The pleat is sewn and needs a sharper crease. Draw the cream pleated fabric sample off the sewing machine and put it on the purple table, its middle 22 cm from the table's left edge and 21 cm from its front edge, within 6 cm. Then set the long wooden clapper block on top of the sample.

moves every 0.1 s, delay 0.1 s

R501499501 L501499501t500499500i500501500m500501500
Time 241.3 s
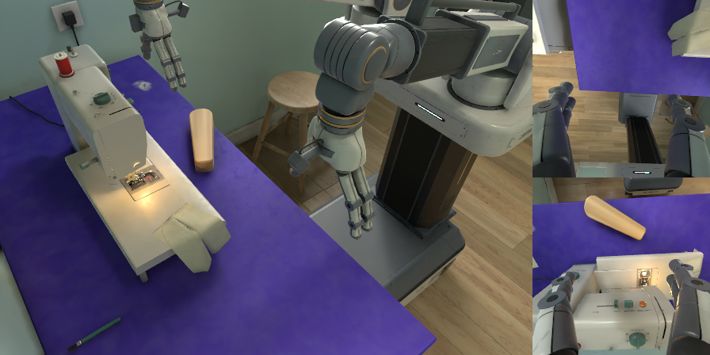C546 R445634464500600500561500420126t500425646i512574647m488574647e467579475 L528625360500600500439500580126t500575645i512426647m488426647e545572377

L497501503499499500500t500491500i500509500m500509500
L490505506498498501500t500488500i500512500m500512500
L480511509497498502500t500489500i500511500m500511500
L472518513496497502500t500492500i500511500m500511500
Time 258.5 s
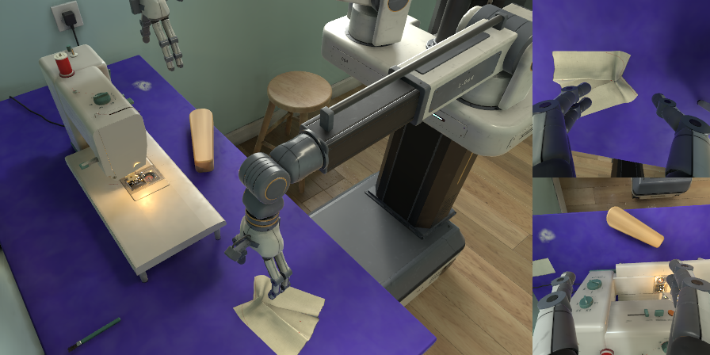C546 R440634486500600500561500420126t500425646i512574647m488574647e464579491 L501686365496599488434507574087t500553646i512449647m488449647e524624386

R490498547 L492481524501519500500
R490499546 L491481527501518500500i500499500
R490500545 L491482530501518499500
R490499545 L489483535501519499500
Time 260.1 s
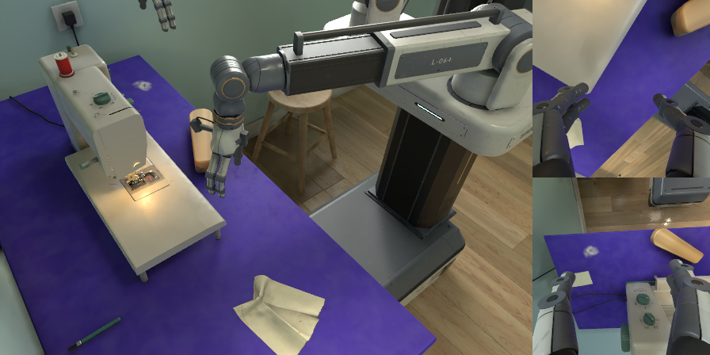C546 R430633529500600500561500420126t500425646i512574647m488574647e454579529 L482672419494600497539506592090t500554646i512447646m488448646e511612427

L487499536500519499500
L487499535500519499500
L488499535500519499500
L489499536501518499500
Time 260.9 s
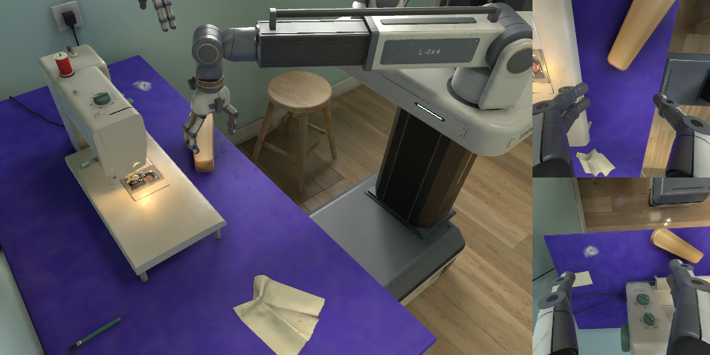C546 R430633529500600500561500420126t500425646i512574647m488574647e454579529 L471672451496600499582504557090t500554646i512447646m488448646e500611451

L491500529500518499500
L492501525500518499500
L492502526501516500500
L491504535501512500500
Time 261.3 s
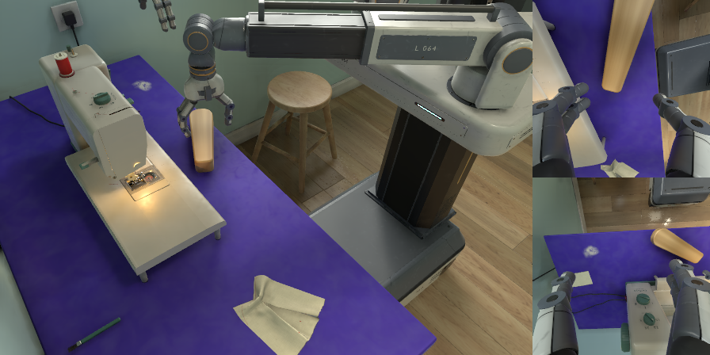C546 R430634529500600500561500420126t500425646i512574647m488574647e454579529 L467673463498600500594502533090t500554646i512447646m488448646e494612462

L489508539500510500500
L487511539499510500500
L489510532500509500500
L492508523500507500500
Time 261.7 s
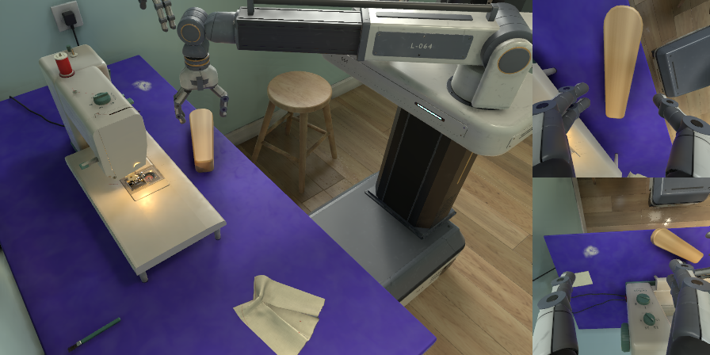C546 R430634529500600500561500420126t500425646i512574647m488574647e454579529 L462677479498600499598502517090t500554646i512447646m488448646e489615475

L496505513500505500500
L499501506
hold
hold
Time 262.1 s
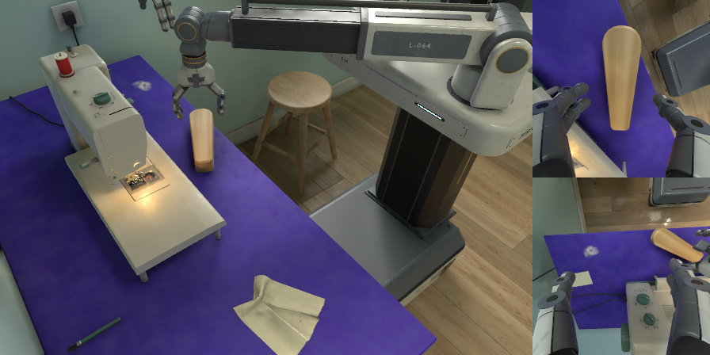C546 R430634529500600500561500420126t500425646i512574647m488574647e454579529 L460679484499600500599501511090t500554646i512447646m488448646e486617481

hold
hold
R502498500
R503497500
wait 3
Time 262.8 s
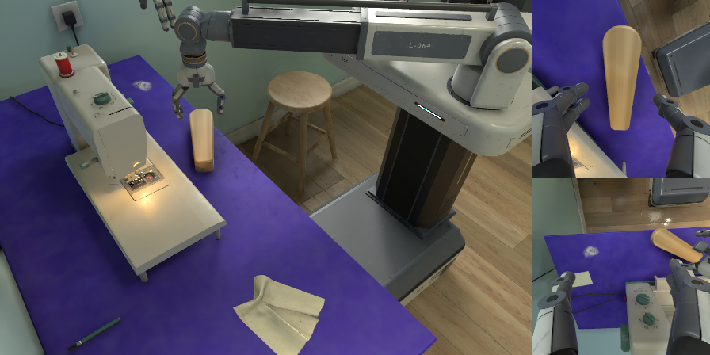C546 R430633529500600500561500420126t500425646i512574647m488574647e455578529 L460679484499600500599502512090t500554646i512447646m488448646e486617481

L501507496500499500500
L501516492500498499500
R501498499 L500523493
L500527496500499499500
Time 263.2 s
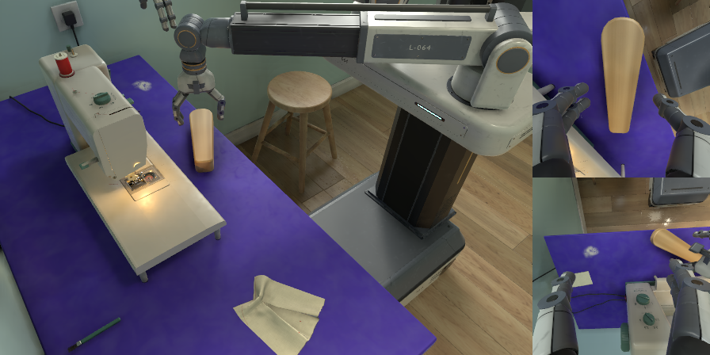C546 R430633529500600500561500420126t500425646i512574647m488574647e454578529 L460684482500600500599500513090t500554646i512447646m488448646e485620479

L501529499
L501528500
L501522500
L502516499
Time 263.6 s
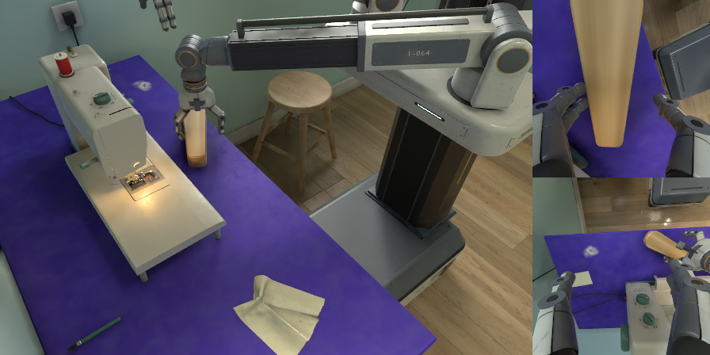C546 R430633529500600500561500420126t500425646i512574647m488574647e454578529 L460697482501600500599500514091t500554646i512446646m488447646e484631479

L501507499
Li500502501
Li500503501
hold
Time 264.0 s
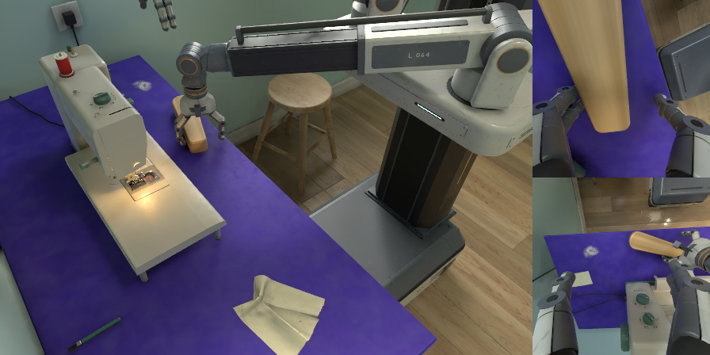C546 R430633529500600500561500420126t500425646i512574647m488574647e454578529 L459700481500600500599500514091t500554646i512446647m488447646e484635479

L501498501501500501500
L498497504503499502500i500503500
L493496508505497502500
L489495512507495503500
L487496516510493505500i500499500
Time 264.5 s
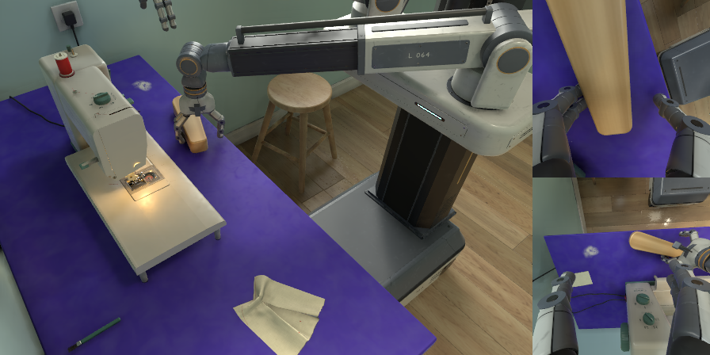C546 R430633529500600500561500420126t500425646i512574647m488574647e454578529 L458700483498600503599501516090t500554646i512448647m488447646e484635478

L487498519512492506500
L490500520513491506500
L492500520512492506500
L493500518510493505500
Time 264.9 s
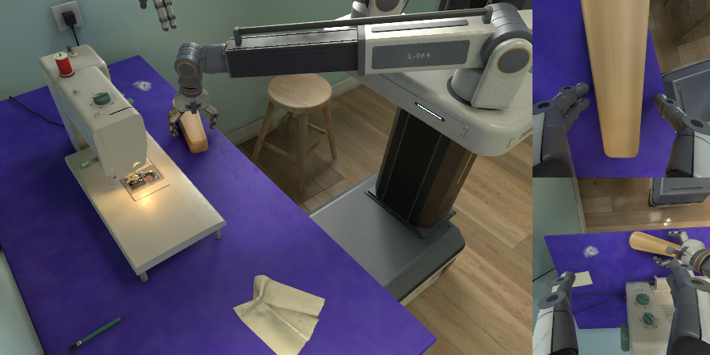C546 R430633529500600500561500420126t500425646i512574647m488574647e454578529 L452699492490598519596505528090t500554646i512447647m488447646e483635477

L494500514508495504500
L497499509505497503500
L499498504
L500498501501500501500
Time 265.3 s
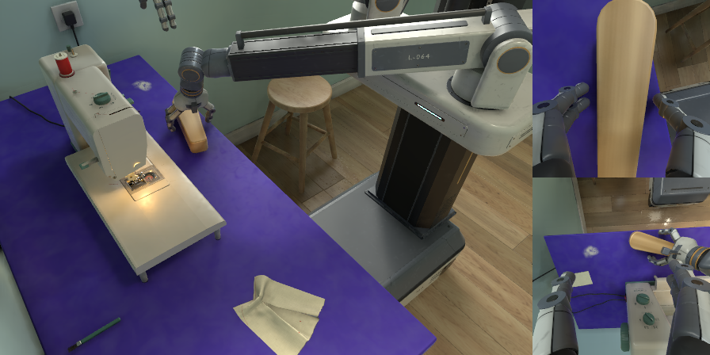C546 R430633529500600500561500420126t500425646i512574647m488574647e454578529 L449700498483594529593506536090t500554646i512447647m488447646e485638478

L501499500
hold
hold
hold
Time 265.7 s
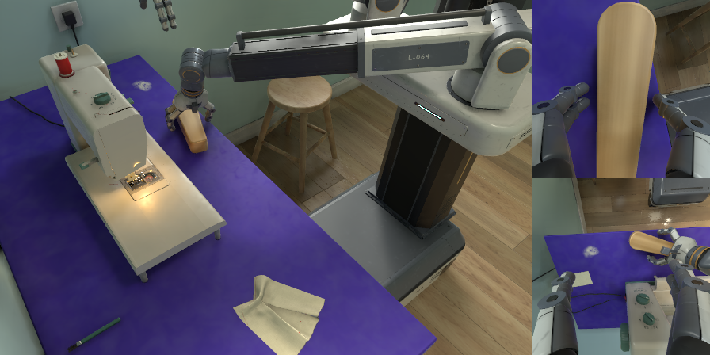C546 R430633529500600500561500420126t500425646i512574647m488574647e454578529 L449700499482594530593507536090t500554646i512447647m488447646e485638478

Lt500492500i500508500m500509500
Lt500488500i500511500m500513500
Li500511500m500512500
Lt500493500i500511500m500512500
Lt500496500i500512500m500512500
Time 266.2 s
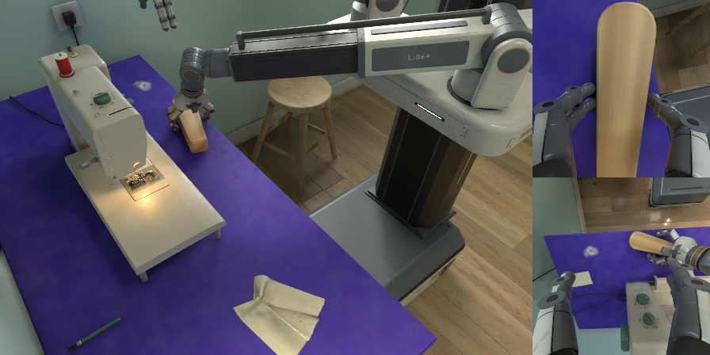C546 R430633529500600500561500420126t500425646i512574647m488574647e454578529 L449700499482594530593507536068t500543646i512457647m488459646e485638478

Lt500496500i500512500m500512500
Lt500492500i500511500m500505500
L501498500t500499500i500500499m500499500
Lt500489498i500506498m500506499
Lt500479495i500514496m500515496
Lt500472493i500521495m500521495
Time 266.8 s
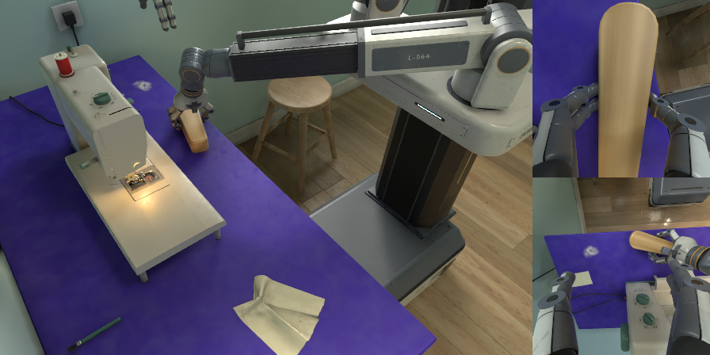C546 R430633529500600500561500420126t500425646i512574647m488574647e454578529 L449700499482594530593507536056t500540646i512466647m488467647e485638477

Lm500520495
Lt500472493i500522495m500522495
Lm500521495
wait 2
L501487500
L502476500
L504468497
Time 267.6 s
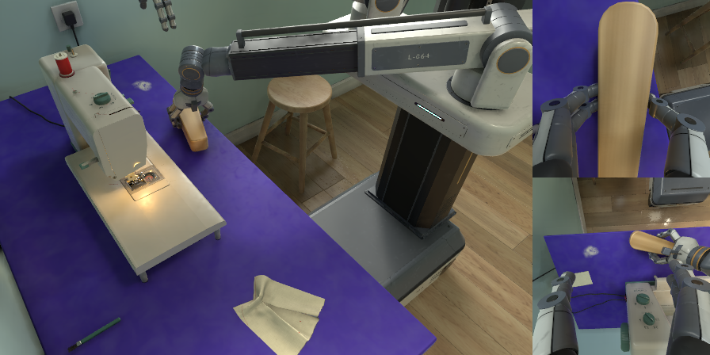C546 R430633529500600500561500420126t500425646i512574647m488574647e454578529 L449697499482594530593507536054t500539645i512467646m488468646e485637478

L507465493
L510463487
L513465483
L513473484
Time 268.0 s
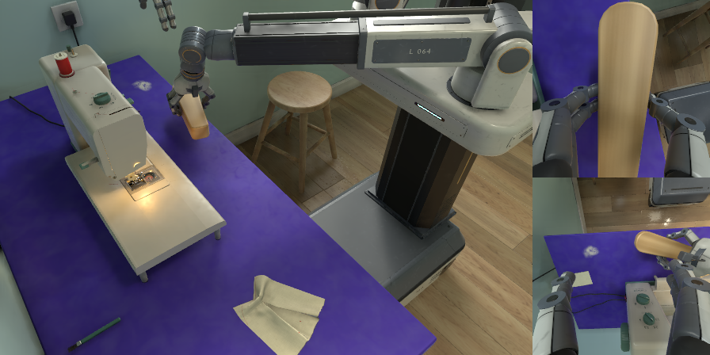C546 R430633529500600500561500420126t500425646i512574647m488574647e454578529 L452683495482594529593507536054t500539645i512467646m488468646e487625475

L510481489
L506490494
hold
L501497499
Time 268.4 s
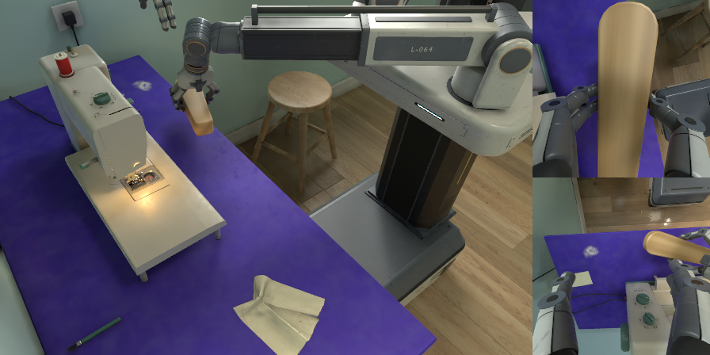C546 R430633529500600500561500420126t500425646i512574647m488574647e454578529 L455677491482594530593507536054t500539645i512467646m488468646e491619471

hold
L502497498
L508497491500499500500
L515497482
L523497471500499500500
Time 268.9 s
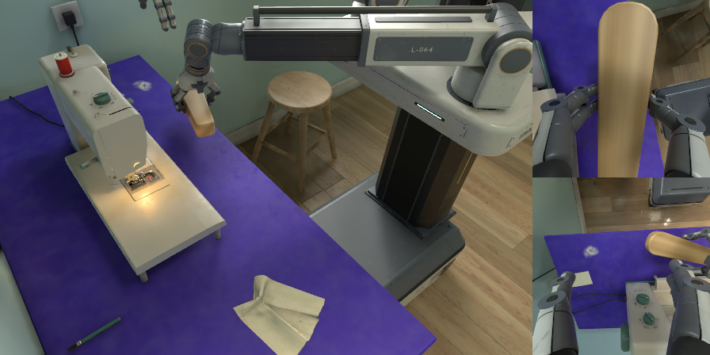C546 R430633529500600500561500420126t500425646i512574647m488574647e454578529 L457677488482594529593507537054t500539645i512467646m488468646e492618469

L528497463500498500500
L532496457500497500500
L534496455
L534497455500498500500
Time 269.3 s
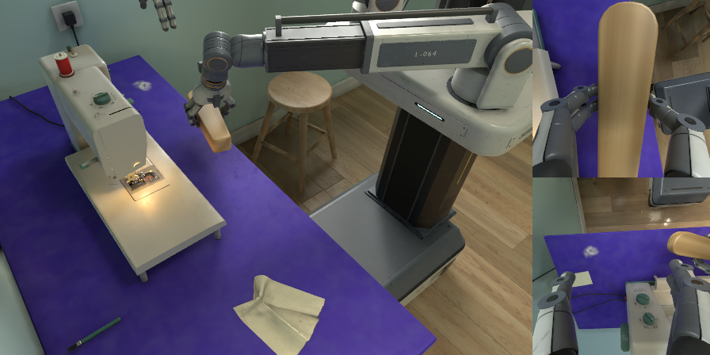C546 R430633529500600500561500420126t500425646i512574647m488574647e454578529 L468677472481594529592507539054t500539645i512467646m488468646e504618457

L534498455500498500500
L535497456500497500500
L535495456
L534495456500498499500
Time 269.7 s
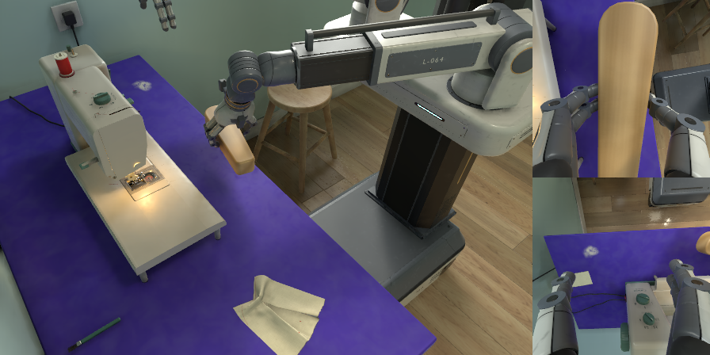C546 R430633529500600500561500420126t500425646i512574647m488574647e454578529 L483677453479594529590507543054t500539645i512467646m488468646e518618442

L531496455500497499500
L529496453
L528496452499497500500
L525497451499495500500
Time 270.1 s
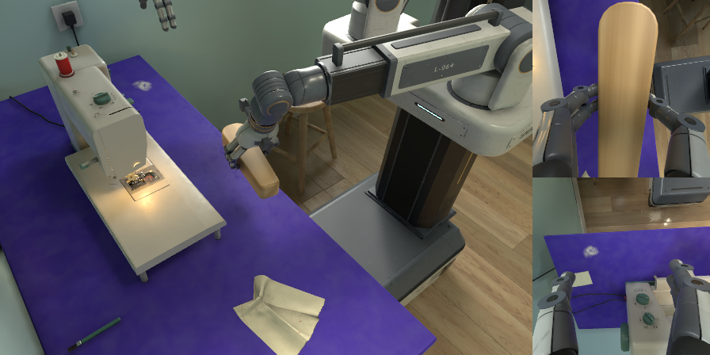C546 R430633529500600500561500420126t500425646i512574647m488574647e454578529 L495676432479594528589506545054t500539645i512467646m488468646e531617426

L521497450500493500500
L517498447500491500500
L514498445500489500500
L511498445499489499500
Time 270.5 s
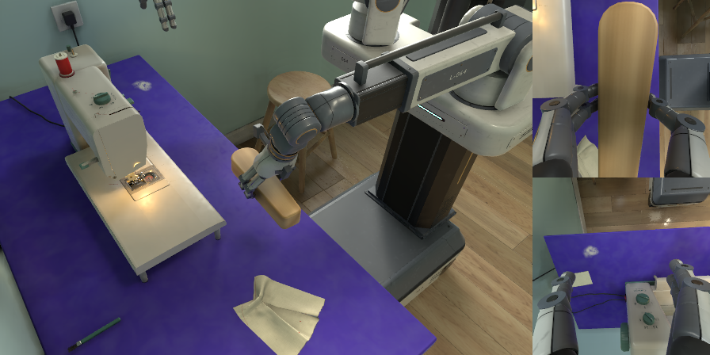C546 R430633529500600500561500420126t500425646i512574647m488574647e454578529 L503676410475594526583507556054t500539645i512467646m488468646e540617410

L509498445499489499500
L507498446500489500500
L507498446500489500500
L506498446499488500500
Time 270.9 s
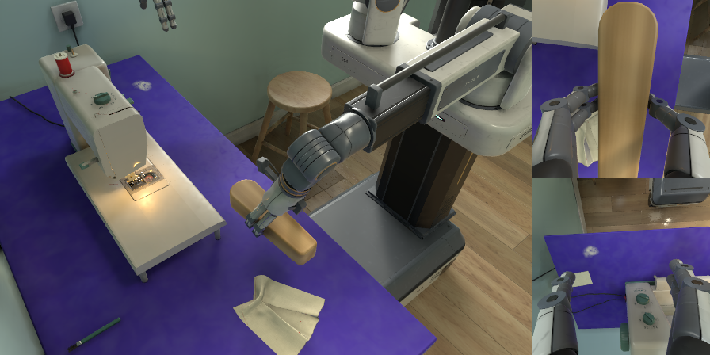C546 R430633529500600500561500420126t500425646i512574647m488574647e454578529 L506676386472594522573506568054t500539645i512467646m488468646e543617391

L505498446499488500500
L505501449499489500500
L506506453499489500500
L506516463500493500500
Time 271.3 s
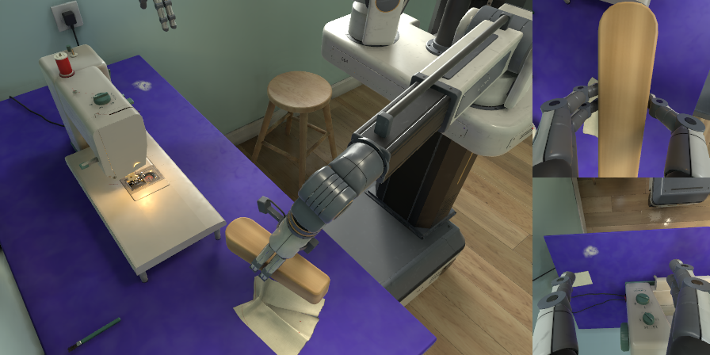C546 R430633529500600500561500420126t500425646i512574647m488574647e454578529 L508677363469594516560506580054t500539645i512467646m488468646e544618374

L505524473
L505529482
L504528490
L502522496
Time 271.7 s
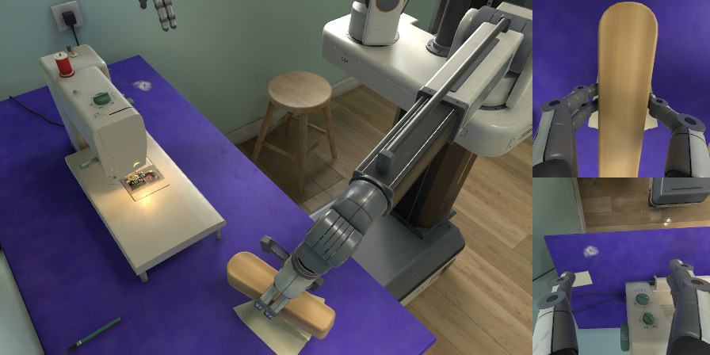C546 R430633529500600500561500420126t500425646i512574647m488574647e454578529 L510689352469594515557506582054t500539645i512467646m488468646e545626363

L500515500
L498510502
L497509504
L496508505
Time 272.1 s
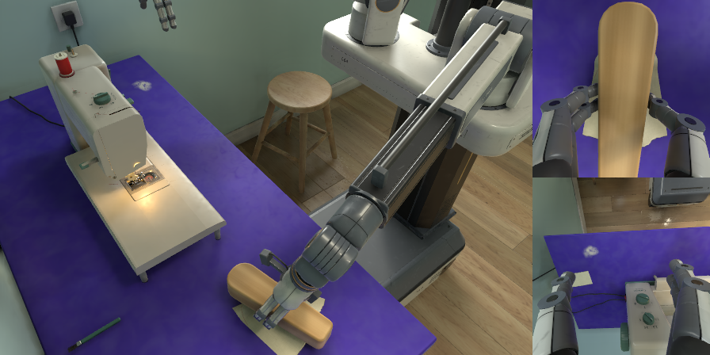C546 R430633529500600500561500420126t500425646i512574647m488574647e454578529 L509696352469594515557506582054t500539645i512467646m488468646e545634362

L496506504
L498502503
hold
L501498501
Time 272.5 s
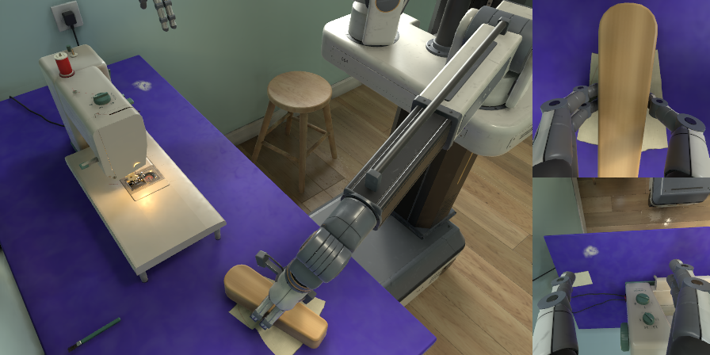C546 R430633529500600500561500420126t500425646i512574647m488574647e454578529 L508699353469594515557506582054t500539645i512467646m488468646e543637363

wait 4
L500498501
hold
hold
L501498500
hold
L501499500t500486498i500511498m500511498
Lt500499500i500501500m500501500
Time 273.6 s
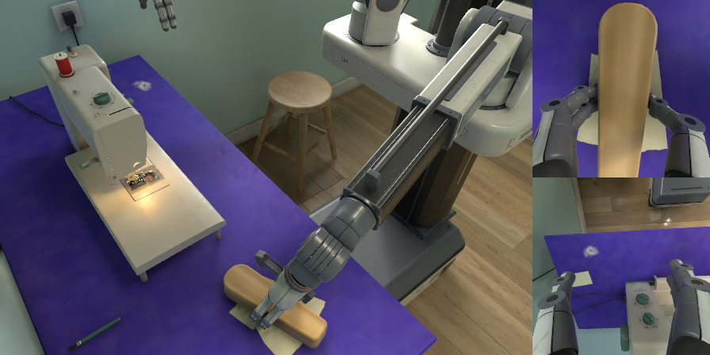C546 R430633529500600500561500420126t500425646i512574647m488574647e454578529 L507699354469594515557506582054t500539645i512467646m488468646e543637363

Lt500501500i500499500m500499500
Lt500502500i500497500m500497500
Lt500503500i500496500m500496500
Lt500507500i500490500m500489500
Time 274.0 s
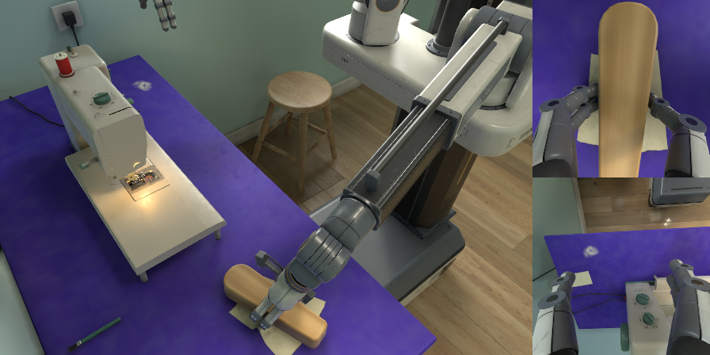C546 R430633529500600500561500420126t500425646i512574647m488574647e454578529 L507699354469594515557506582059t500541645i512465647m488466647e543637363

Lt500516500i500483500m500482500
Lt500511500
Lt500506500
hold
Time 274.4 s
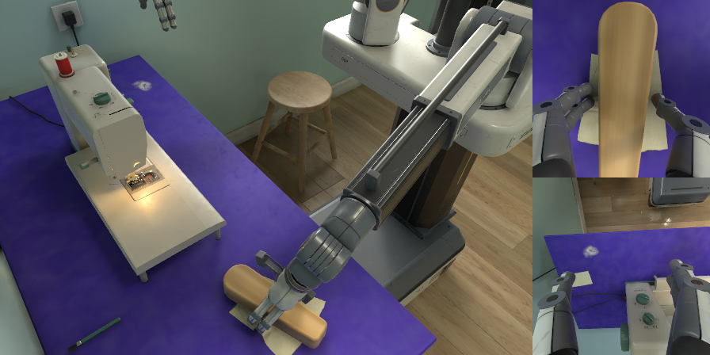C546 R430633529500600500561500420126t500425646i512574647m488574647e454578529 L507699353469594515557506582086t500554646i512451647m488451647e543637363

hold
hold
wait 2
L501494500
L501484500
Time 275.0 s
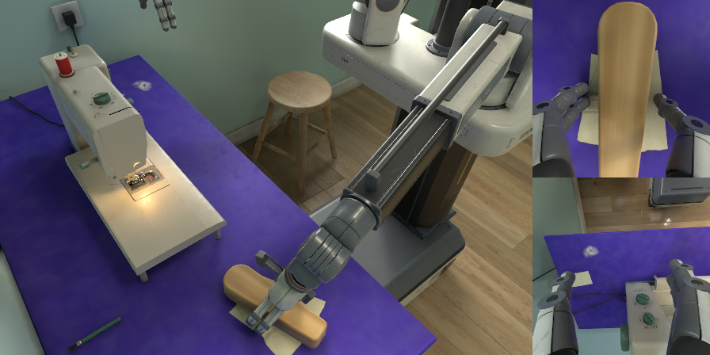C546 R430633529500600500561500420126t500425646i512574647m488574647e454578529 L507699354469594515557506582090t500554646i512447647m488448647e543637363

L502472501
L502462501
L504455503
L506452505
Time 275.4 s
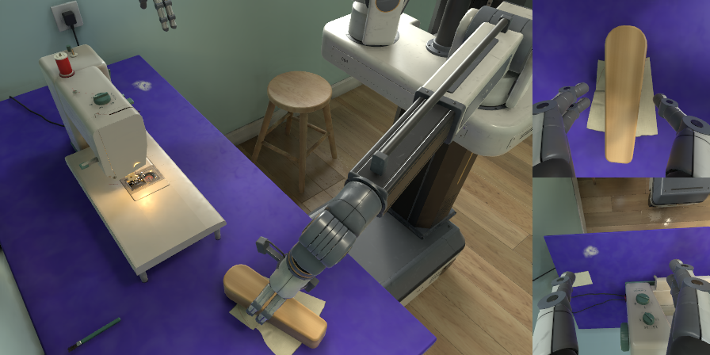C546 R430633529500600500561500420126t500425646i512574647m488574647e454578529 L508687354469594515557506582090t500554646i512447647m488447647e544628363

L508453508
L510456509500500501500
L510463509
L508474506500500500500
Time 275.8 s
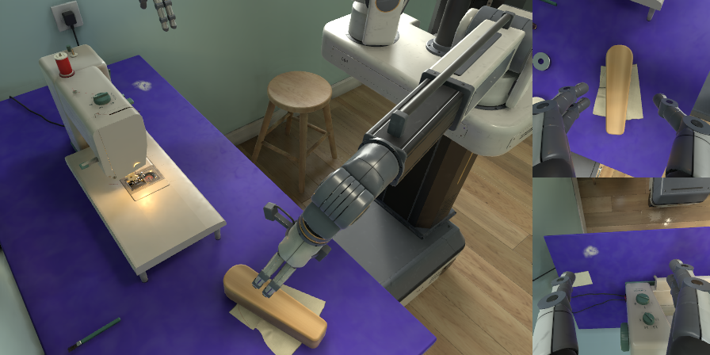C546 R430633529500600500561500420126t500425646i512574647m488574647e454578529 L511667357468594514557507582090t500554646i512447647m488447647e547612367

L505485503
hold
hold
hold
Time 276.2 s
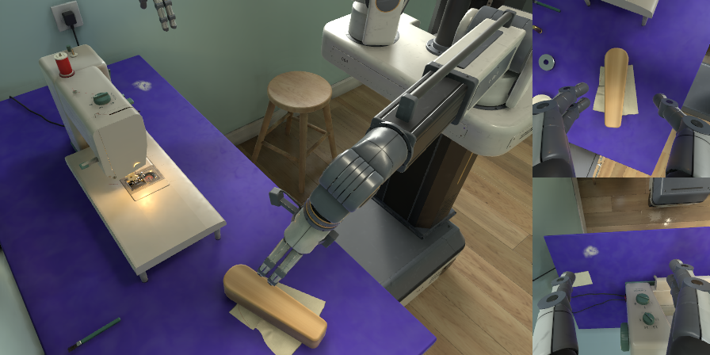C546 R430633529500600500561500420126t500425646i512574647m488574647e454578529 L513662358468594514557507582090t500554646i512447647m488447647e549606368

L501498501
hold
hold
L501499500
hold
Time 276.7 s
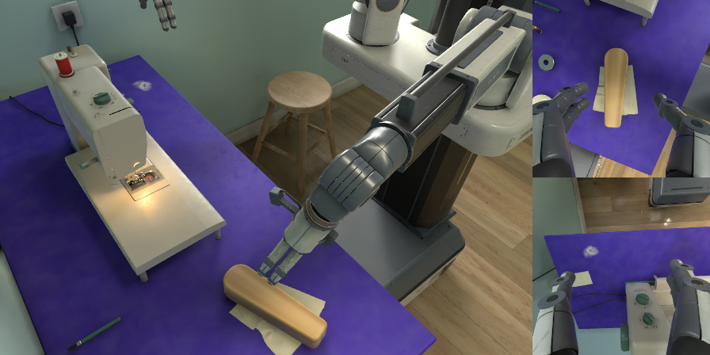C546 R430633529500600500561500420126t500425646i512574647m488574647e454578529 L513662358468594514557507582090t500554646i512447647m488447647e549606369

hold
hold
hold
hold
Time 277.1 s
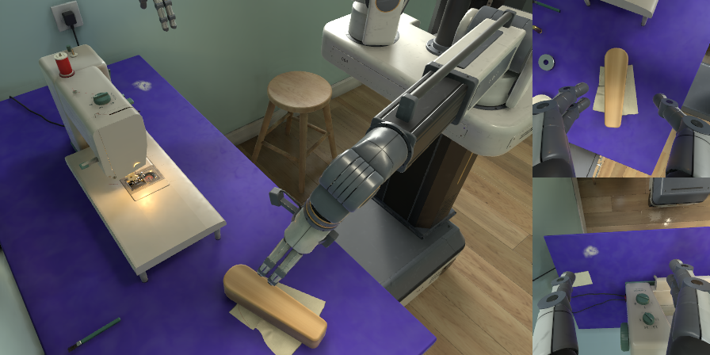C546 R430633529500600500561500420126t500425646i512574647m488574647e454578529 L513662358468594514557507582090t500554646i512447647m488447647e549606368

hold
hold
hold
hold
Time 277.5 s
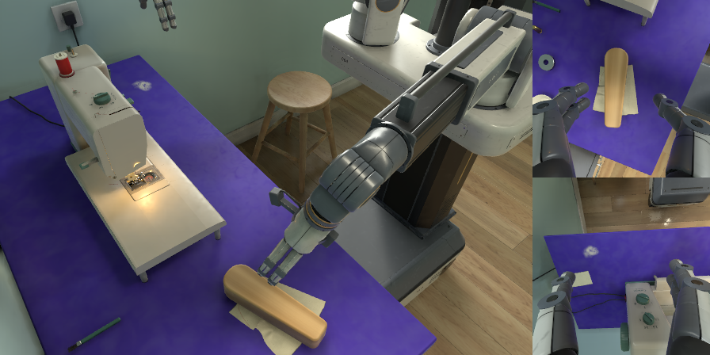C546 R430633529500600500561500420126t500425646i512574647m488574647e454578529 L513662358468594514557507582090t500554646i512447647m488447647e549606368

done
